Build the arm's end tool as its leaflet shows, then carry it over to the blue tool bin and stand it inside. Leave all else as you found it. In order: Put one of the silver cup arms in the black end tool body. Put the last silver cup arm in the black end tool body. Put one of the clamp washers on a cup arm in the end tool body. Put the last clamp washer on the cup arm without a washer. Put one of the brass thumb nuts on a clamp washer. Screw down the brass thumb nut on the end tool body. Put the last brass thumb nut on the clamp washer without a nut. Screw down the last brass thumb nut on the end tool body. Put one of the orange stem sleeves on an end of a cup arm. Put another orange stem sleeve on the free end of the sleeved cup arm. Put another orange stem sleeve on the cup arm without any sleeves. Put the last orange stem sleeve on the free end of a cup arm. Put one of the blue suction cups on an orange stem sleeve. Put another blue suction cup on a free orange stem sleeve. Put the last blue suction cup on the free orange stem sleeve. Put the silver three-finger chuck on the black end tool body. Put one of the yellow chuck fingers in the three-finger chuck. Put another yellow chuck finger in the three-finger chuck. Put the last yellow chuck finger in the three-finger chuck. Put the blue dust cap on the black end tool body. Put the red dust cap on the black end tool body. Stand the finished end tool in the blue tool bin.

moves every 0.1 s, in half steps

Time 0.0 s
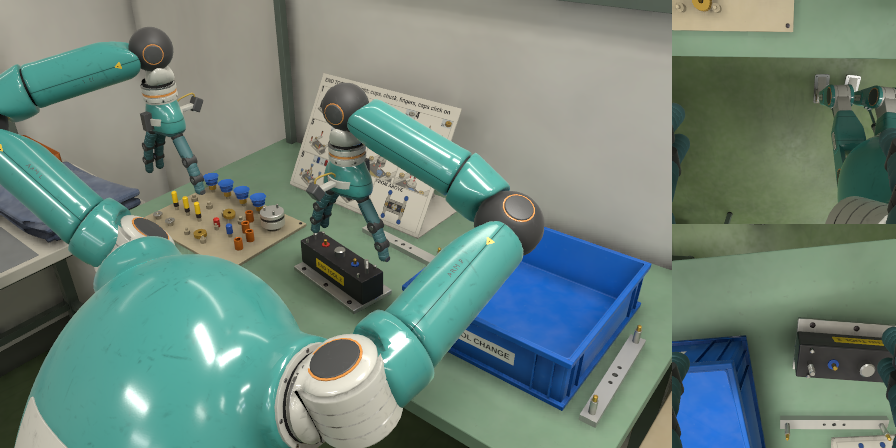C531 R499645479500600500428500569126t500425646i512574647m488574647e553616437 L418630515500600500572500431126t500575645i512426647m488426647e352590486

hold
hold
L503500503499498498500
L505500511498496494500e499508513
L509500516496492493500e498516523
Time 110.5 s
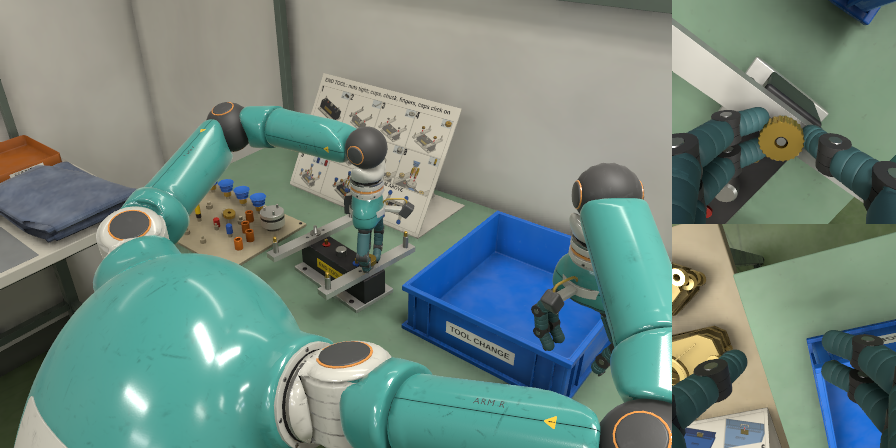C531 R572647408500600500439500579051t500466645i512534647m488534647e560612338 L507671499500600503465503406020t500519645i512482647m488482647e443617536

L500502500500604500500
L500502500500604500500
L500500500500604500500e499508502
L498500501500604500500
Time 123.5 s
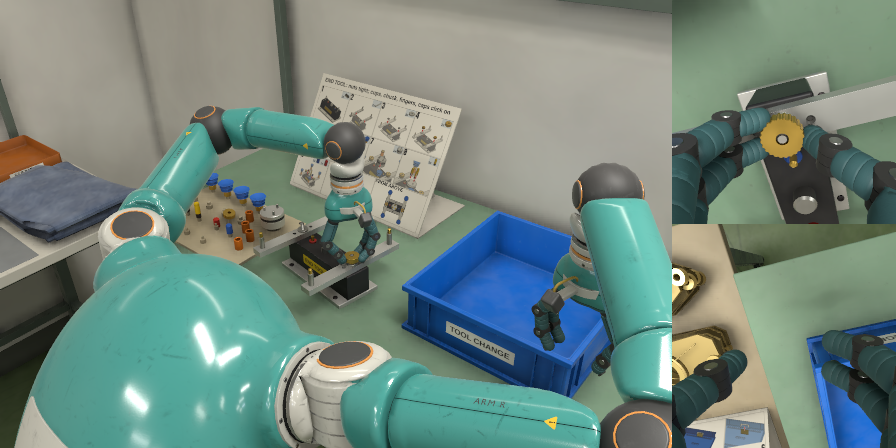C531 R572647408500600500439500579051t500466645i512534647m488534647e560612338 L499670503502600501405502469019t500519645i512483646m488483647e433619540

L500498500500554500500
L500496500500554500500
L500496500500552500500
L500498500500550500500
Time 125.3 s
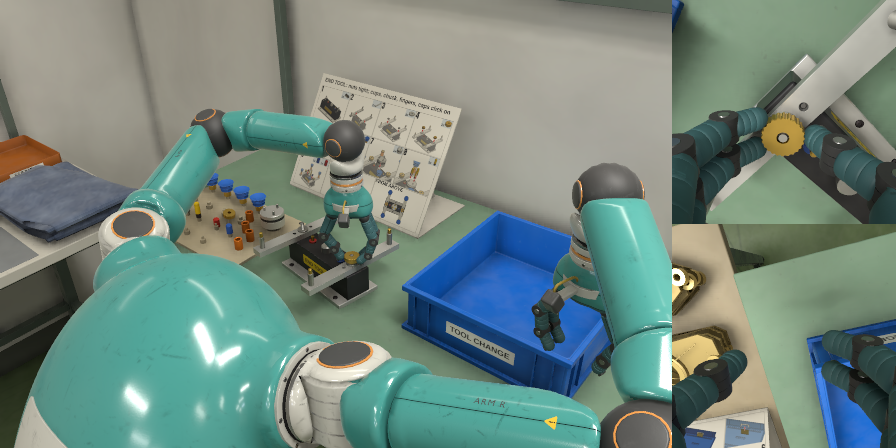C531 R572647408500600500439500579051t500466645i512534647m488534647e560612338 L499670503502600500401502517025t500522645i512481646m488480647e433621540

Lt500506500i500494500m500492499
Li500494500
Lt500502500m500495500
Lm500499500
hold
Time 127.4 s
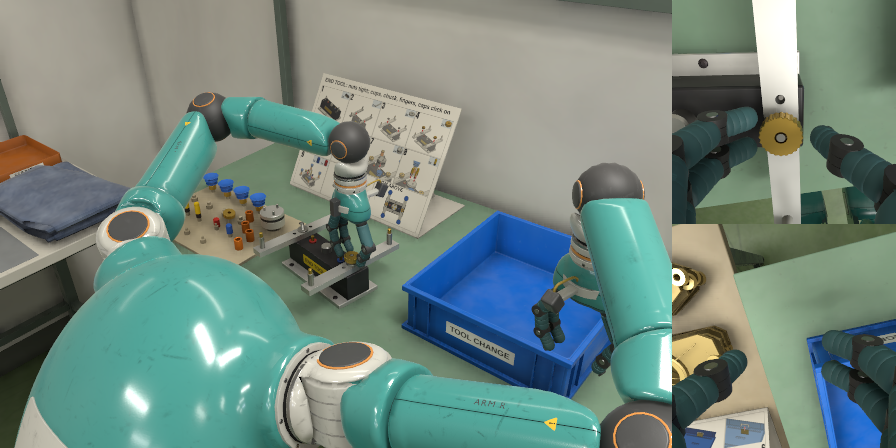C531 R572647408500600500439500579051t500466645i512534647m488534647e560612338 L499670503499600502562502421035t500527645i512474646m488474646e434611537

L500500500500454500500
L500500500500480500500
hold
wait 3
L500502500
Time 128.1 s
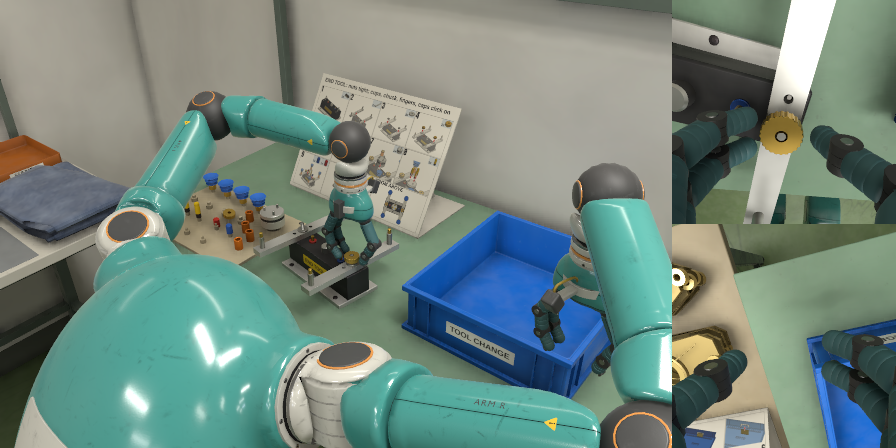C531 R572647408500600500439500579051t500466645i512534647m488534647e560612338 L499670503499600501577502436035t500527645i512474646m488474646e434611537

hold
hold
hold
Lt500496500i500504500m500505500
hold
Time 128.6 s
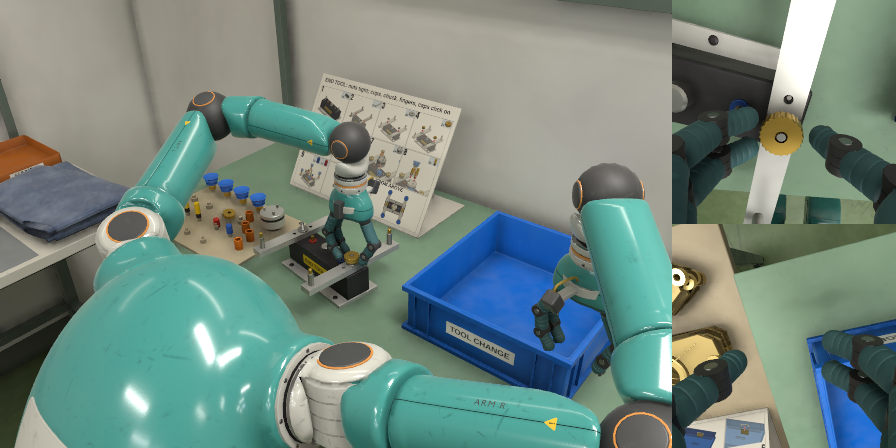C531 R572647408500600500439500579051t500466645i512534647m488534647e560612338 L499670503499600501577502436032t500525645i512476646m488476646e434611537

Lt500496500i500504500m500505500
Lt500496500i500504500m500505500
Lt500496500i500504500m500505500
Lt500496500i500504500m500505500
Lt500501500i500499500m500501500
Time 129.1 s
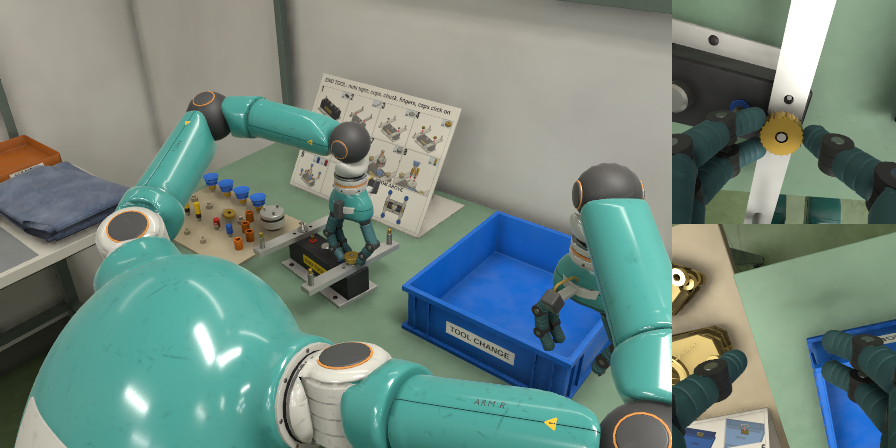C531 R572647408500600500439500579051t500466645i512534647m488534647e560612338 L499670503499600501577502436021t500520645i512481646m488482646e434611537

Lt500491497i500507498m500508497
Lt500480492i500515495m500515494
Lt500474487i500520492m500521491
L500500500500512500500
L500500500500534500500t500475488i500520492m500521491e500500500
L500500500500550500500
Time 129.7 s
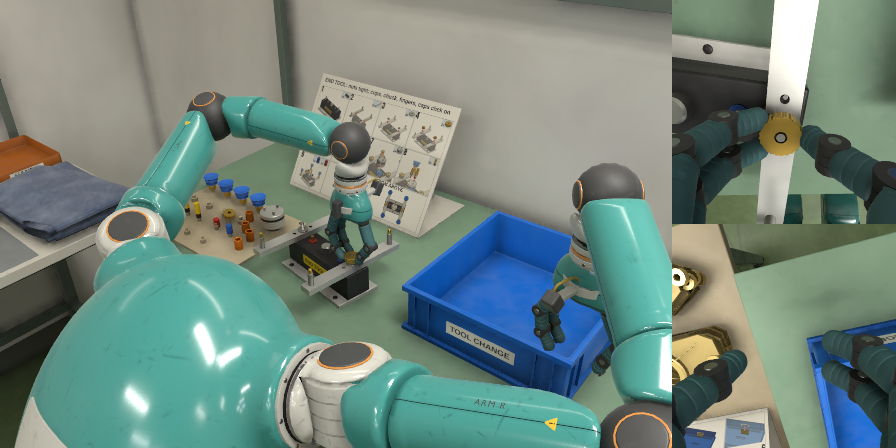C531 R572647408500600500439500579051t500466645i512534647m488534647e560612338 L499670503499600502565502424019t500518644i512481646m488482646e434611537

L500498500500554500500
L500498500500548500500
L500498500500534500500
L500498500500522500500
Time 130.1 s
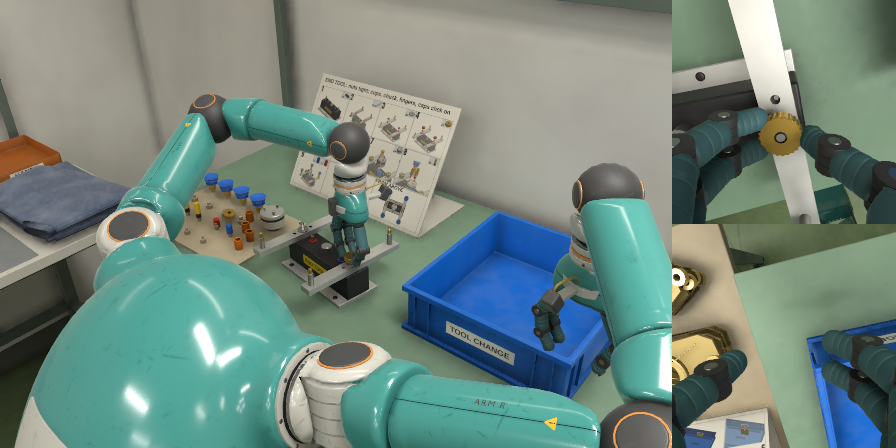C531 R572647408500600500439500579051t500466645i512534647m488534647e560612338 L499670502499600502539502408019t500518644i512481646m488483646e434612538

L500500500500496500500
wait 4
Lt500482493i500515495m500515495
Lt500495498i500504499m500505499
Lt500501500i500499500m500499500
Lt500502500i500498500m500498500
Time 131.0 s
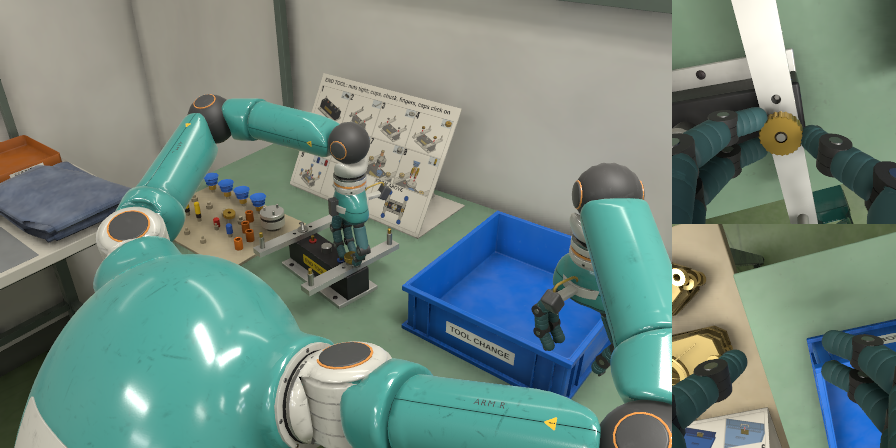C531 R572647408500600500439500579051t500466645i512534647m488534647e560612338 L499670502499600502543502410023t500520645i512480646m488481647e434612538

Lt500503500i500497500m500497500
Lt500504500i500496500m500495500
Lt500506500i500495500m500494500
hold
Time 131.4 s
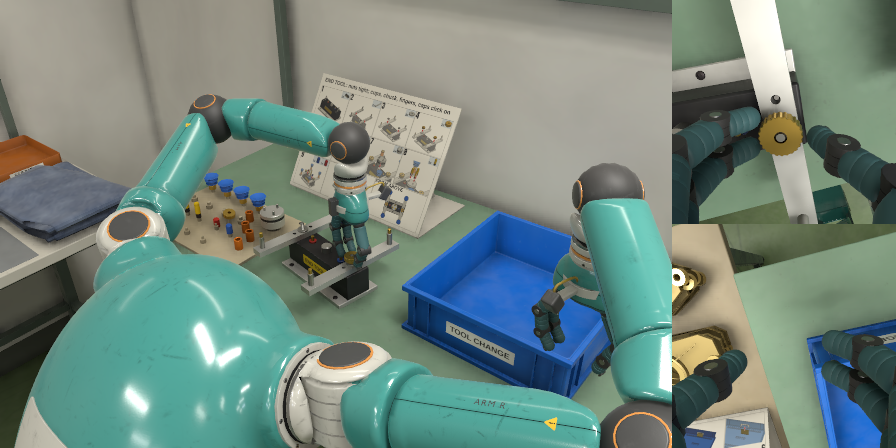C531 R572647408500600500439500579051t500466645i512534647m488534647e560612338 L499670502499600502543502410033t500525645i512475646m488475647e434612538

hold
Lt500501501
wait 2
L500496500
L500480500
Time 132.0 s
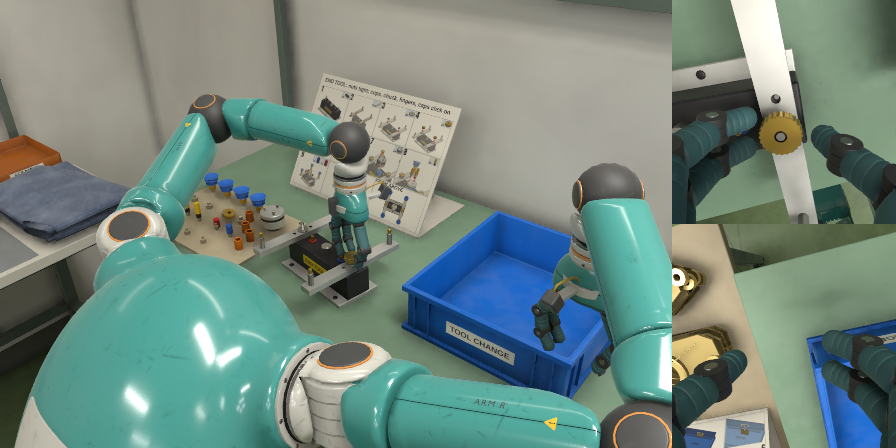C531 R572647408500600500439500579051t500466645i512534647m488534647e560612338 L499669502499600502542502409036t500527646i512474646m488474647e434612538

L499460502
L493434506
L483422515500494500500
L463450539500476500500
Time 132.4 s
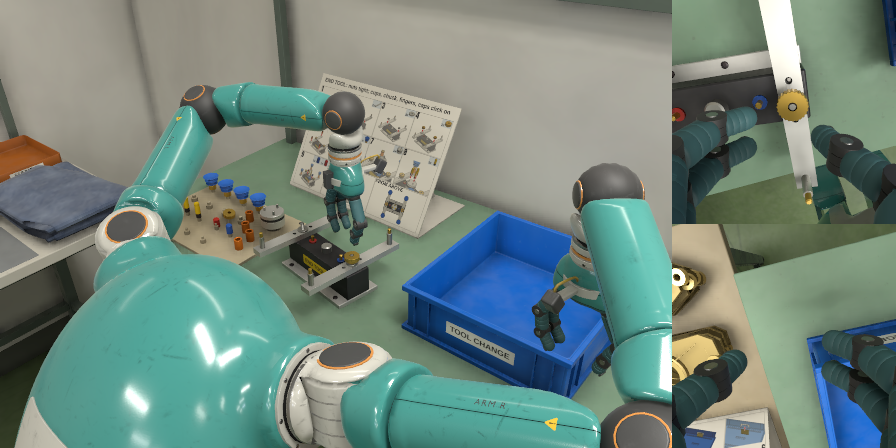C531 R572647408500600500439500579051t500466645i512534647m488534647e560612338 L497655505500600502546502411036t500527646i512474646m488474647e432607537

L445488558500456500500e426492511
L439512566500442500500e418500512
L440518562500434500500e422506509
L445522558498432501500e431508504
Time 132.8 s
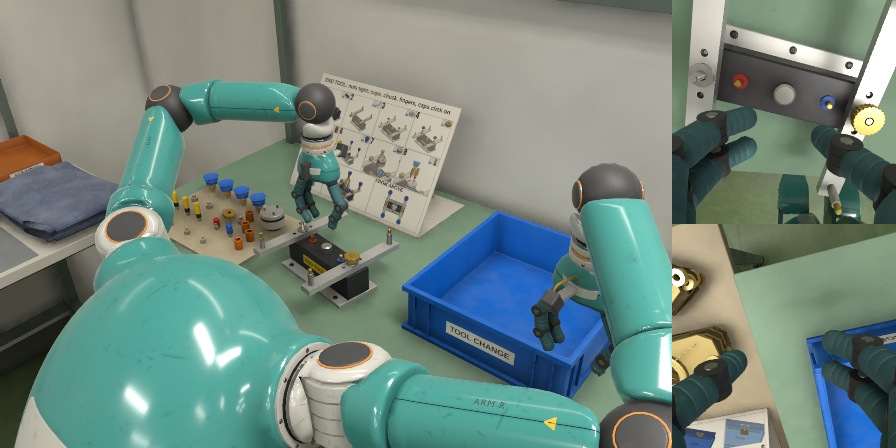C531 R572647408500600500439500579051t500466645i512534647m488534647e560612338 L485657517499600501576501435036t500527646i512474646m488474647e415607539

L447520558500432500500e432510502
L446520560500434500500e434512499
L444520561500434500500
L442518561500432500500
